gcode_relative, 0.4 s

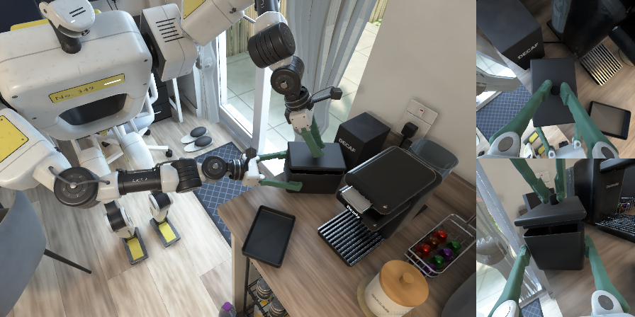R 619 433 52, 40 90 -17, 91 -41 -3, 116. L 657 482 150, 35 31 -88, 67 -75 0, 19. Camera 1036 -45 748, -57 38 -73, 55 84 1

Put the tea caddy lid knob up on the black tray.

T1 G91 G1 X0.0 Y0.0 Z0.0 A0.0 B0.0 C0.0 S95.0
T2 G91 G1 X11.1 Y-42.9 Z15.0 A0.0 B0.0 C-12.6 S7.8
